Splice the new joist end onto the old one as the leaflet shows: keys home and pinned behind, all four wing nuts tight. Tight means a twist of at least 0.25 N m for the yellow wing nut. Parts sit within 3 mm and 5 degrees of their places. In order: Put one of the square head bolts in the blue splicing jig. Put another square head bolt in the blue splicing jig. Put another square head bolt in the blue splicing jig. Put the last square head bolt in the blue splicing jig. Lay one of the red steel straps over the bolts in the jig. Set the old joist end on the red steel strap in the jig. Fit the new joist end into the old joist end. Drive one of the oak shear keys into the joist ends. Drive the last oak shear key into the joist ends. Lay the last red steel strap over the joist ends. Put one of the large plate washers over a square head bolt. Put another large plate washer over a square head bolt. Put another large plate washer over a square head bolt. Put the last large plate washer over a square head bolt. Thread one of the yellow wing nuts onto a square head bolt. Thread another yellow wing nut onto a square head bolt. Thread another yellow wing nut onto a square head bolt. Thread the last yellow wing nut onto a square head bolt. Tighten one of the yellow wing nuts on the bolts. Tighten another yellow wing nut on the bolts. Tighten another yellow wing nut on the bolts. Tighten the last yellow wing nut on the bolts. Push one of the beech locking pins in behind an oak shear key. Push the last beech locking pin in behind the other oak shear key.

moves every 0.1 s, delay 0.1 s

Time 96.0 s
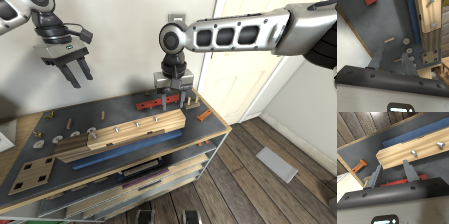C546 R504569325500600499405500468052e569507299 L423551338500600500473500404048e387518280 E500545

R525505510500453500500e518508497
R526504510500453500500e519508496
R527505509500453500500e520509495
R527505509500453500500e519509495
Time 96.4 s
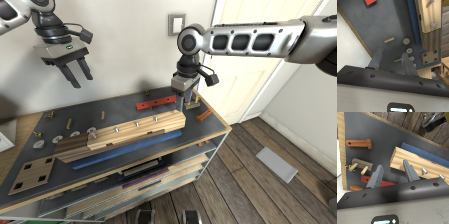C546 R515571329500600499448500415052e578511298 L423551338500600500473500404048e387518280 E500545

R527505509500453500500e519509494
R527504509500453500500e518507493
R526506508501453500500e517508493
R524510507500455500500e515509494
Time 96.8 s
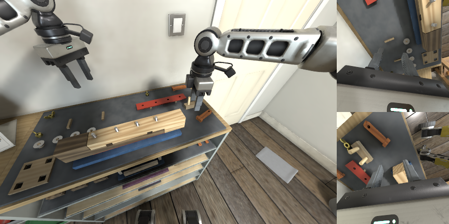C546 R526573333500600500515500401052e586515295 L423551338500600500473500404048e387518280 E500545

R520523506500462500500
R516535505500472500500
R509537503500485500500
R502530502501495500500
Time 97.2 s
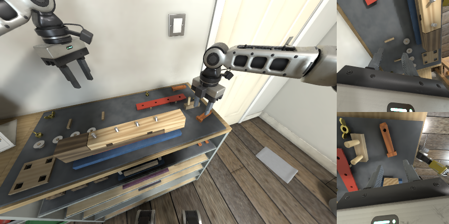C546 R534584335500600499560499420052e592521293 L423551338500600500473500404048e387518280 E500545

R499517501
hold
R500500501500500500500
hold
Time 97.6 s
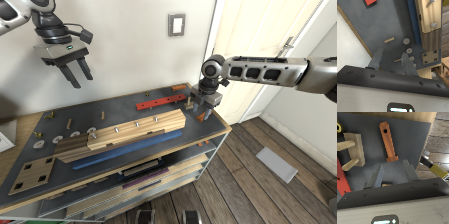C546 R535591336500600500562500421052e592525293 L423551338500600500473500404048e387518280 E500545

hold
hold
R499511499
R499521499
R499525499e498508501
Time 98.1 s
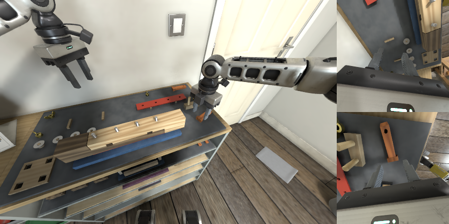C545 R534592336500600500562500421052e592526293 L423551338500600500473500404048e387518280 E500545

R500521499
R500512500
R500504500
hold
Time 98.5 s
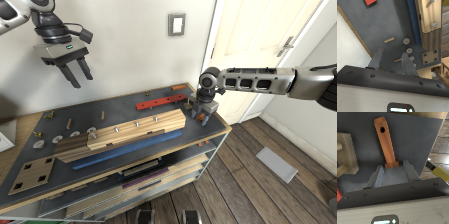C546 R534601335500600500562500421052e591529294 L423551338500600500473500404048e387518280 E500545

R500500500500500500460
R500500500500500500460
R500500500500500500460
R500500500500500500490
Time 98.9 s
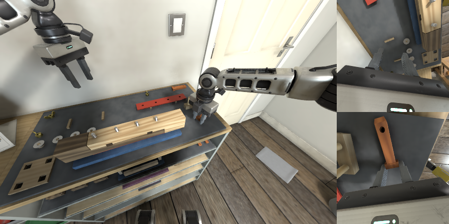C546 R534601335500600500562500421030e591529294 L423551338500600500473500404048e387518280 E500545

R500500500500500500490
R500500500500500500490
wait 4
R501492500
R501484500
R500481500
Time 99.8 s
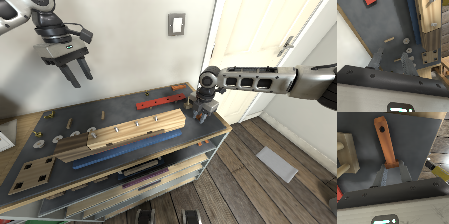C546 R534598335500600500562500421031e591529294 L423551338500600500473500404048e387518279 E500545

R500484500
R500491500
hold
hold
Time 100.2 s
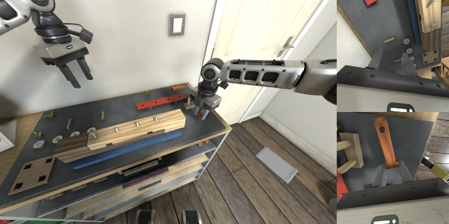C546 R534593335500600500562500421031e592526293 L423551338500600500473500404048e387518280 E500545

R500487499
R499472496500498500500
R491462487500491500500
R480462476500484500500e496479500
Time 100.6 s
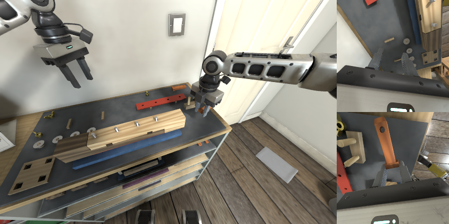C546 R534585334500600500564500423031e592524293 L423551338500600500473500404048e387518280 E500545

R469471462500476499500e490480503
R462483451500469499500
R458491448500466500500
R456493450499465501500
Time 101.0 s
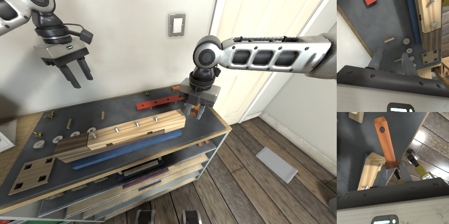C545 R520575317501600501588500453031e589516294 L423551338500600500473500404048e387518280 E500545

R456492450499465500500
R457492449500465500500e462491512
R460496451500467500500e458491510
R463502454500470500500
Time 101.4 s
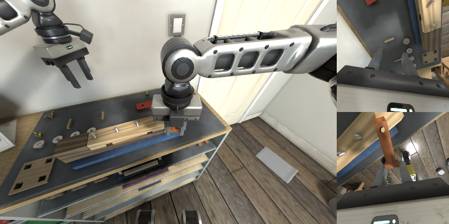C546 R501571295500600501600500503031e575513299 L423551338500600500473500404048e387518280 E500545

R472514466499477501500
R482525480499485501500
R492530494500493501500
R496528501
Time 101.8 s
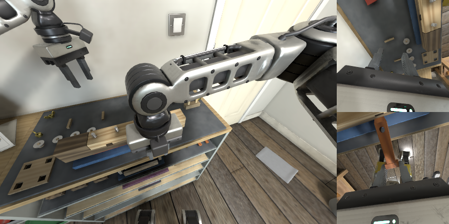C546 R490578283500600501594500533031e560515303 L423551338500600500473500404048e387518280 E500545

R498526504500500500500
R498523504
R499514502
hold
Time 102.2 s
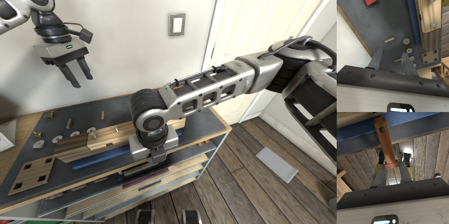C546 R490589284500600501594500534031e558522304 L423551338500600500473500404048e387518280 E500545

hold
hold
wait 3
R499500503
R498500506
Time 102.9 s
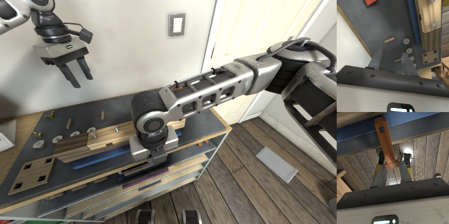C546 R490589284500600501594500534031e558523304 L423551338500600500473500404048e387518280 E500545

R497501508
R497501508
R497500508
R497499507501500501500
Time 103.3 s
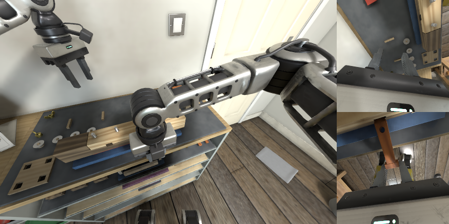C546 R489589287500600501594500533031e558523304 L423551338500600500473500404048e387518280 E500545

R498499505
R499500503
hold
hold
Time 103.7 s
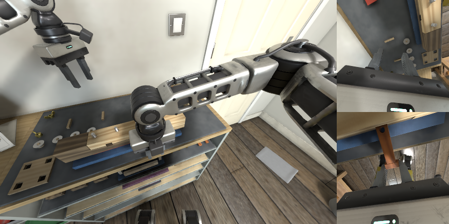C546 R488589289499600501594500533031e558523304 L423551338500600500473500404048e387518280 E500545

R497500509
R494501518500500499500e494497500
R491500524
R491500526
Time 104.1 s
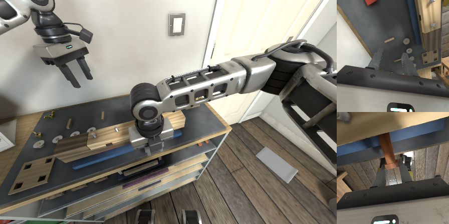C546 R486590293500600501594500534031e557523304 L423551338500600500473500404048e387518280 E500545

R491500525500500499500
R492500521
R494500516
R496501511
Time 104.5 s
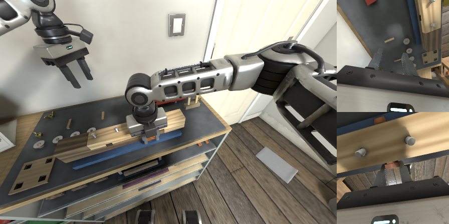C545 R483590304501600501594499534031e553524304 L423551338500600500473500404048e387518280 E500545

hold
R499501502
hold
hold
R499501501500501500519
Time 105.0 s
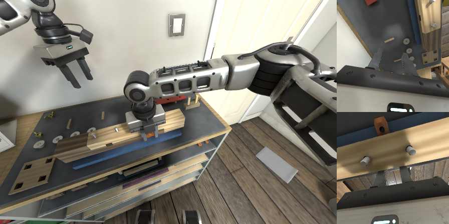C545 R482590306501600501594499534031e552524304 L423551338500600500473500404048e387518280 E500545

hold
R500501500500500500500
R500500500
hold
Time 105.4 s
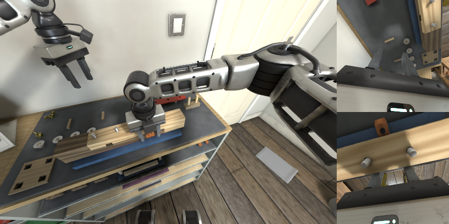C546 R482590306501600501594499534050e552524304 L423551338500600500473500404048e387518280 E500545

hold
hold
R501487498
R503473496
R508460496500503500500
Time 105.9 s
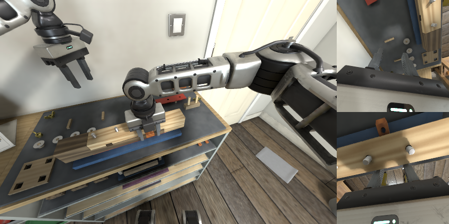C546 R482586306501600501594499534050e553523304 L423551338500600500473500404048e387518279 E500545

R515455499500506500500e516474496
R530463508501514500500e530476494
R546477517501522500500e544485492
R557492522501527500500
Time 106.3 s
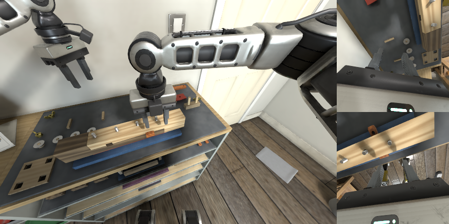C545 R492570308501600502598499519050e561513302 L423551338500600500473500404048e388518280 E500545

R561503524501530500500
R560507525502530500500
R559506527502530500500e547503480
R560506527502530500500e542502478
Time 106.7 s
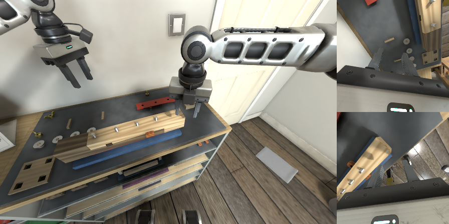C546 R517571318501600504597500475050e583514296 L423551338500600500473500404048e387518280 E500545

R561507528502530501500
R561507528502530501500
R559507527502530501500
R558507527502529501500
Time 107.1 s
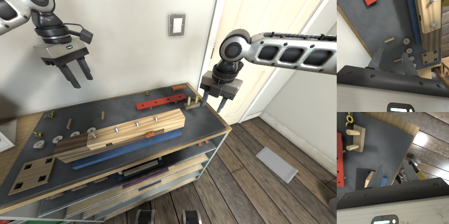C546 R544573330502600506576503435050e600517286 L423551338500600500473500404048e387518280 E500545

R557507528502529501500e518504483
R557507528502530501500e514504486
R557506528503530501500e510504490
R558506527503530502500e508505492
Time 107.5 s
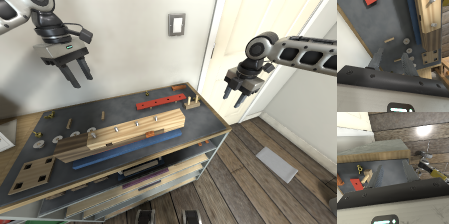C546 R568576341502600508541506409050e609519279 L423551338500600500473500404048e387518280 E500545

R558507526503529502500e505505495
R558508526502529502500
R557508526502529502500
R553511525503527502500
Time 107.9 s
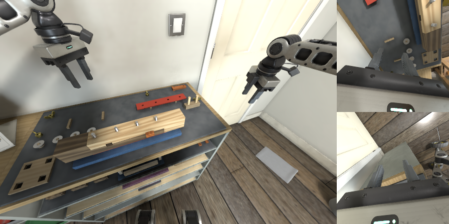C546 R594579352503600509497510400050e611522277 L423551338500600500473500404048e387518280 E500545

R547516522503522501500
R527521514502513501500
R508523506501505500500
R499515502
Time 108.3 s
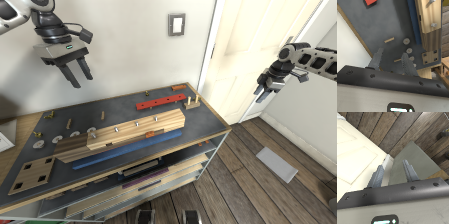C546 R610587359503599511470512405050e607526281 L423551338500600500473500404048e387518279 E500545

R499505501
hold
hold
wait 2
B500500503
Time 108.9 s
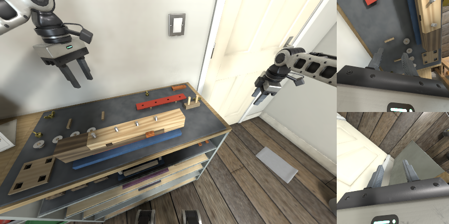C546 R610590360504599512470512405050e607528281 L423551338500600500473500404048e387518280 E500545

B500500512
B500500526
R498500501 L499500500 B500500539
L498500500 B500500551
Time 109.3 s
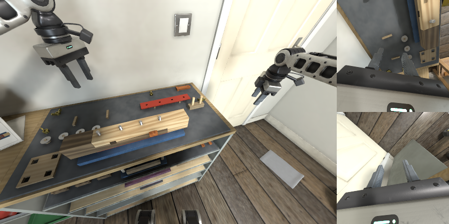C546 R610590360504599512470512405050e608528280 L423551338500600500473500404048e388518281 E500545

B500500560
R499500500 L499500499 B500500568
B500500573
R499499501500499500500 B500500576
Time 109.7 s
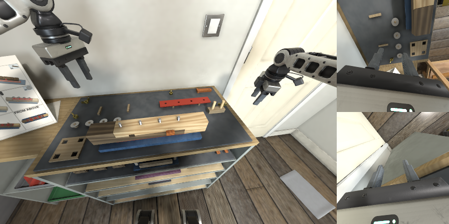C546 R609590360504599511470512405050e608528279 L423551338500600500473500404048e389518282 E500545

B500500575
L500500500 B500500573
B500500568
B500500560
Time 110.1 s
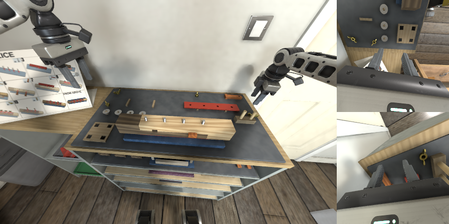C546 R609589360504599511471512405050e608528279 L423551338500600500473500404048e389518282 E500545

R501500499 B500500550
B500500539
L501500501 B500500527
B500500513
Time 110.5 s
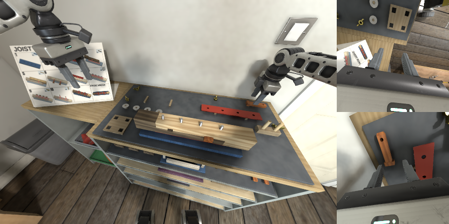C546 R609589360504599511471512405050e607528281 L423551338500600500473500404048e388518280 E500545

R502501499500501500500 L502500501
hold
hold
hold
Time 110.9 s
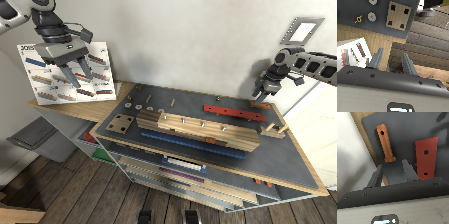C546 R610590360504599511470512405050e607528282 L423551338500600500473500404048e387518280 E500545

R500511502
R500521504
R500524504
R500520503
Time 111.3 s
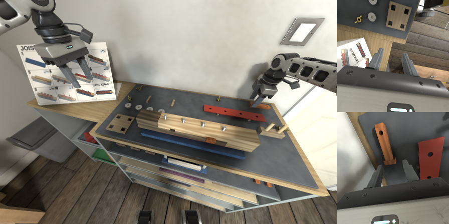C546 R610595361504599511470512405050e605530283 L423551338500600500473500404048e387518280 E500545

R501512502
R500504501
hold
hold
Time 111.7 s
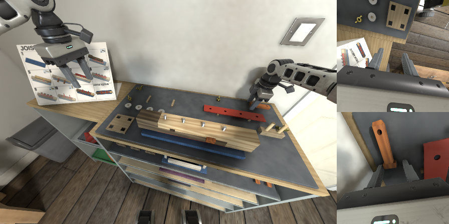C546 R610600361504599511470512405050e604533284 L423551338500600500473500404048e387518280 E500545

hold
R500500500500500500460
R500500500500500500460
R500500500500500500462
hold
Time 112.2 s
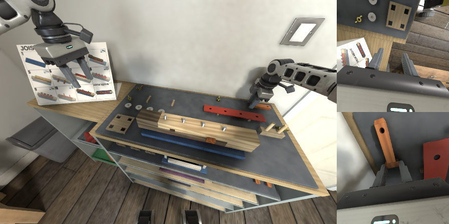C545 R610599361504599512470512405031e604533284 L423551338500600500473500404048e387518280 E500545

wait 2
R500494500
R499487500
R499482499
R499483498
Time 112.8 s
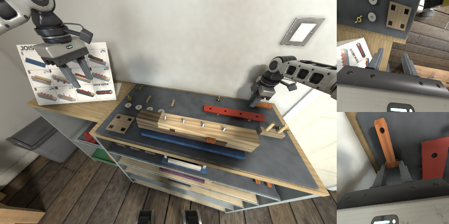C546 R610596361504599512470512405031e605532284 L423551338500600500473500404048e387518280 E500545

R500490499
hold
hold
R498487498
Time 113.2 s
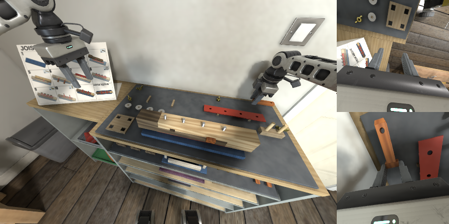C546 R610592361504599511470512405031e606530283 L423551338500600500473500404048e387518280 E500545

R494474495500498500500
R483467487499493500500e510482489
R470468477498487499500
R457478468497482499500
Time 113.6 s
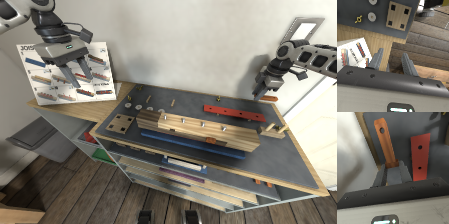C546 R604581357504599511477512403031e608525280 L423551338500600500473500404048e387518280 E500545

R448489463497479499500
R443495461497477499500
R442496462497477499500e504495494
R442494464497477499500e498494502
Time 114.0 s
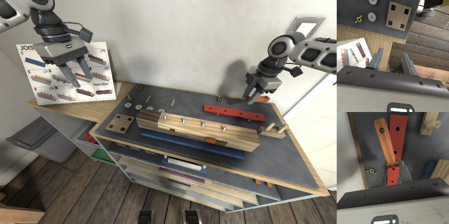C546 R582576342503600509508509401031e614522273 L423551338500600500473500404048e387518280 E500545

R441492465497477500500e493493508
R441493465497477500500e490495512
R442494464497477500500e487494515
R442493463497477500500e482492519
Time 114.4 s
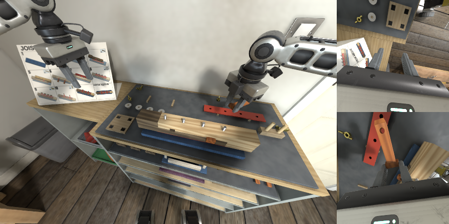C546 R557574327502600506541505409031e612520275 L423551338500600500473500404048e387518280 E500545

R442492462497477500500e479491521
R443492462497477500500e473491524
R443492462498478500500e468492526
R444492462498478501500e461490526
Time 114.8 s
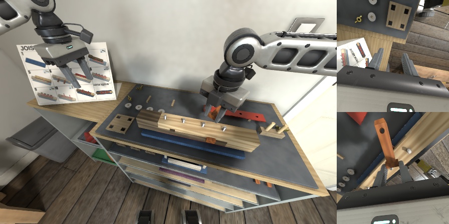C546 R533570311501600503569502428031e602516284 L423551338500600500473500404048e387518280 E500545

R444493461497477501500e457489525
R444494460498477501500
R445496461498478501500
R453506468498481501500
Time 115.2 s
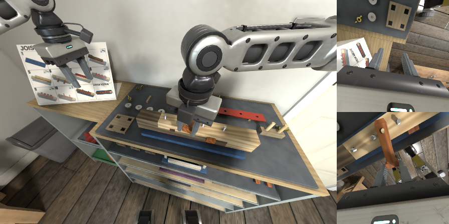C546 R509567294500600501589500455031e584511295 L423551338500600500473500404048e387518280 E500545

R464518477498485501500
R479526488499491502500
R490529497
R498530503500499501500e498514503
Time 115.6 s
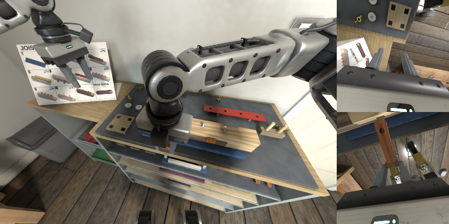C546 R496575286499600499596501472031e567514301 L423551338500600500473500404048e388518280 E500545

R501528505e500513502
R501525504e498512501
R500521503
R500512502
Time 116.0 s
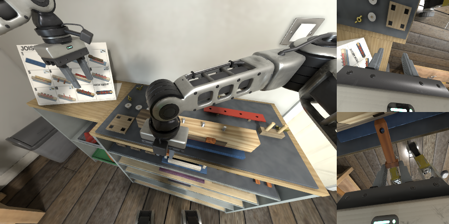C545 R496587287498600499596501472031e566520302 L423551338500600500473500404048e387518280 E500545

hold
R500500500
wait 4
R501499503501500499500
R502499507
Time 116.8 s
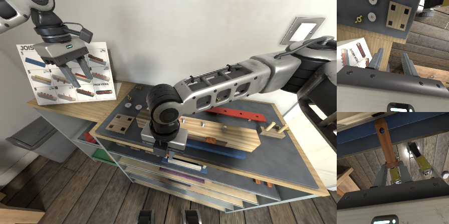C546 R496588288498600499596501472031e566522303 L423551338500600500473500404048e387518280 E500545

R503499509
R504499508
R503500505
R501500503
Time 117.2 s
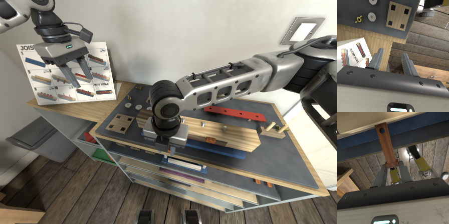C546 R497588291499600500596501473031e568521302 L423551338500600500473500404048e387518280 E500545

hold
R500500500500501500500
hold
hold
R503500509
